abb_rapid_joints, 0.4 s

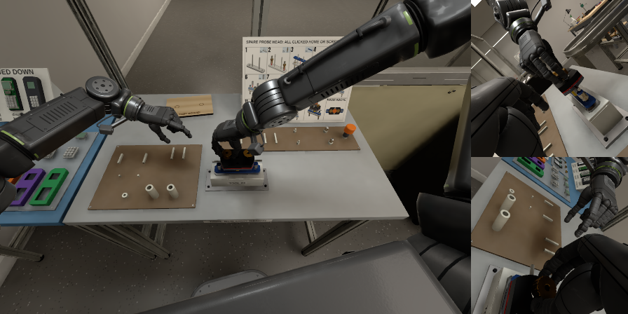R joints 132 32 -143 127 73 -17 46, 430 -62 137, -1 -1 -100, 56 83 -1, 18, tips 12 23 104, 20 54 105, 5 53 105, -8 34 48, -18 34 44. L joints 78 34 -85 71 144 -74 -87, 518 63 133, -15 -40 -90, 32 84 -43, 46, tips 12 1 103, 13 -79 103, 5 -36 62, -8 -33 55, -18 -32 50. Torso joints 740. Base. Head -13 53. Camera 126 -14 535, 58 -14 -80, -23 -97 0
T_ROB_R: MoveAbsJ [132.0,32.0,-143.2,126.9,72.8,-17.0,45.9], vmax, fine, tool0;
T_ROB_R: g_MoveTo 18.5;
T_ROB_R: Set_thumb [12.4,22.7,104.2];
T_ROB_R: Set_index [19.7,54.1,105.1];
T_ROB_R: Set_middle [4.6,53.3,104.9];
T_ROB_R: Set_ring [-7.8,34.2,48.2];
T_ROB_R: Set_little [-17.8,33.7,43.8];
T_ROB_L: MoveAbsJ [78.2,34.3,-85.1,71.0,144.0,-73.7,-87.0], vmax, fine, tool0;
T_ROB_L: g_MoveTo 45.8;
T_ROB_L: Set_thumb [12.2,0.5,102.7];
T_ROB_L: Set_index [13.0,-79.5,103.3];
T_ROB_L: Set_middle [5.5,-36.1,61.9];
T_ROB_L: Set_ring [-8.4,-33.3,55.0];
T_ROB_L: Set_little [-18.0,-32.4,49.7];
Set_torso [739.8];
Set_base [0.0,0.0,0.0];
Set_head [-13.1,53.4];

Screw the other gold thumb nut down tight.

T_ROB_R: MoveAbsJ [119.8,36.1,-125.6,133.3,54.2,-52.5,87.7], vmax, fine, tool0;
T_ROB_R: g_MoveTo 3.8;
T_ROB_R: Set_thumb [15.4,41.8,98.3];
T_ROB_R: Set_index [18.1,43.6,101.8];
T_ROB_R: Set_middle [5.1,44.4,100.7];
T_ROB_R: Set_ring [-8.8,35.2,47.1];
T_ROB_R: Set_little [-17.8,34.7,42.8];
T_ROB_L: MoveAbsJ [78.3,34.4,-85.1,71.3,144.0,-73.6,-86.8], vmax, fine, tool0;
T_ROB_L: g_MoveTo 45.6;
T_ROB_L: Set_thumb [12.0,0.7,102.5];
T_ROB_L: Set_index [13.1,-78.9,103.3];
T_ROB_L: Set_middle [5.5,-36.2,62.0];
T_ROB_L: Set_ring [-8.4,-33.4,54.4];
T_ROB_L: Set_little [-17.7,-32.3,49.7];
Set_head [-13.0,53.3];
